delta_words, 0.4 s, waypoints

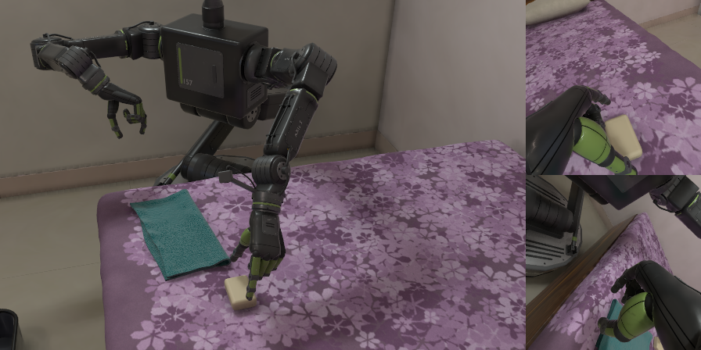R -339 721 1335, 13 95 -30, 92 0 40, 27, tips 15 18 124, 15 76 125, 6 43 74, -10 40 66, -21 39 59. L -33 803 875, -39 91 -13, -30 1 95, 72, tips 15 13 123, 15 -105 123, 6 -44 74, -10 -41 66, -22 -40 59. Camera 861, 1 54 84, 100 -1 0

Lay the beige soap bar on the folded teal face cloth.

R right 0 open 1t500500500i500500500m500500500r500500500l500500500 L left 6 down 37 near 2 tipaway 0 open 1t500500500i500499500m500500500r500500500l500500499
